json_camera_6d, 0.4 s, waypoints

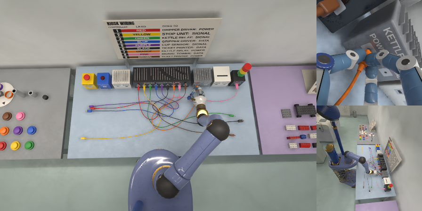R 266 -117 1282, -1 -82 57, 88 -28 -38, 2, tips 0 -14 145, 3 1 140, -7 8 144. Base. Camera 1264, 0 -26 -97
{"arm": {"position": [0.266, -0.117, 1.282], "rotation": [-0.475, -0.498, -0.725, 0.880, -0.280, -0.384], "gripper": 0.002, "thumb": [0.000, -0.014, 0.145], "index": [0.003, 0.001, 0.140], "middle": [-0.007, 0.008, 0.144]}, "base": [0.000, 0.000, 0.000]}

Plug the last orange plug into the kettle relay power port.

{"arm": {"position": [0.265, -0.125, 1.285], "rotation": [-0.476, -0.498, -0.725, 0.879, -0.280, -0.385], "gripper": 0.006, "thumb": [0.000, 0.006, 0.133], "index": [-0.010, -0.005, 0.131], "middle": [0.011, -0.011, 0.127]}, "base": [0.001, 0.000, 0.000]}
